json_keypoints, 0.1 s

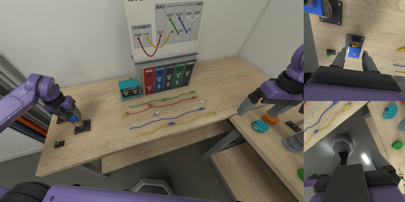R 383 -341 270, 0 0 -100, 0 -100 0, 94. L 400 427 113, 1 0 -100, 37 -93 1, 49. Base. Camera 127 7 603, 64 5 -77, 8 -100 0
{"right": {"points": [382.7, -341.1, 390.4, 382.7, -284.2, 270.3, 382.9, -398.2, 270.4]}, "left": {"points": [399.6, 427.3, 233.5, 413.2, 394.6, 113.7, 387.7, 459.0, 113.2]}, "base": [0.0, 0.0, 0.000]}

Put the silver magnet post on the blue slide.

{"right": {"points": [382.6, -341.2, 390.4, 382.6, -284.4, 270.3, 382.8, -398.4, 270.4]}, "left": {"points": [407.5, 435.7, 263.8, 426.2, 403.4, 144.6, 411.2, 471.0, 144.0]}}
